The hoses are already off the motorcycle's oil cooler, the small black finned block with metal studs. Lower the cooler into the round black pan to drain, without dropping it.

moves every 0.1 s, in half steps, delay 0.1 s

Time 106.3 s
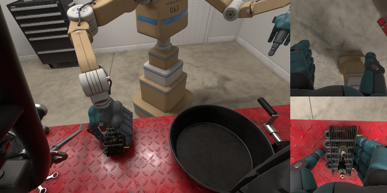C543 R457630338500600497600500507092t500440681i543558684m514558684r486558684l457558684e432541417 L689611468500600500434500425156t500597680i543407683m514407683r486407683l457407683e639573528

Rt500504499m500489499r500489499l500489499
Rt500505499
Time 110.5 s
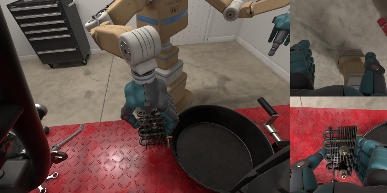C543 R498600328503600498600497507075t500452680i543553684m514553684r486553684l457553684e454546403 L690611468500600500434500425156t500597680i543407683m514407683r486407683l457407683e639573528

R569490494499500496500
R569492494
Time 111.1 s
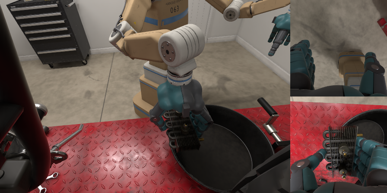C543 R521600325505600498600495507075t500452680i543553684m514553684r486553684l457553684e475554397 L690611468500600500434500425156t500597680i543407683m514407683r486407683l457407683e639574528

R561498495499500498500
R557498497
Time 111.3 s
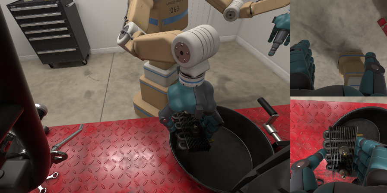C543 R528600324505600499600495507075t500452680i543553684m514553684r486553684l457553684e483555396 L690611468500600500434500425156t500597680i543407683m514407683r486407683l457407683e639574528

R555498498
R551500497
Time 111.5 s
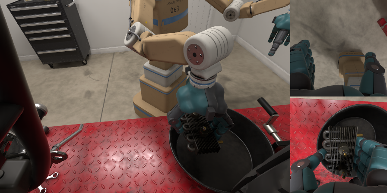C543 R534601323505600499600495507075t500452680i543553684m514553684r486553684l457553684e490555395 L690611468500600500434500425156t500597680i543407683m514407683r486407683l457407683e639574528

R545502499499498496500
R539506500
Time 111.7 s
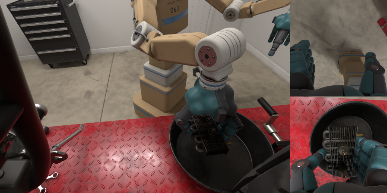C543 R540602322505600499600495507075t500452680i543553684m514553684r486553684l457553684e496555395 L690611468500600500434500425156t500597680i543407683m514407683r486407683l457407683e639574528

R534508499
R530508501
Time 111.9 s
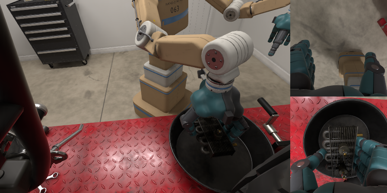C543 R544604322506600499599494508075t500452680i543553684m514553684r486553684l457553684e500555395 L690611468500600500434500425156t500597680i543407683m514407683r486407683l457407683e639574528

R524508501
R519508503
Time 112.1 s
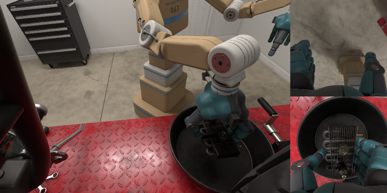C543 R547606321506600499599494508075t500452680i543553684m514553684r486553684l457553684e504554395 L690611468500600500434500425156t500597680i543407683m514407683r486407683l457407683e639574528

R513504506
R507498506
